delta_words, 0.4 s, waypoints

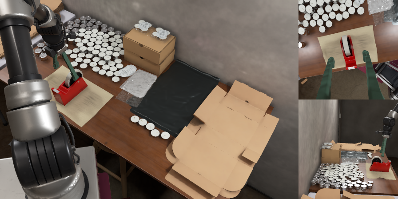R -297 889 903, 6 99 11, 82 1 -57, 96. Camera 1042, 5 76 65, 100 -7 0

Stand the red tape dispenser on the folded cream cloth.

R left 2 up 48 near 4 tipaway 0
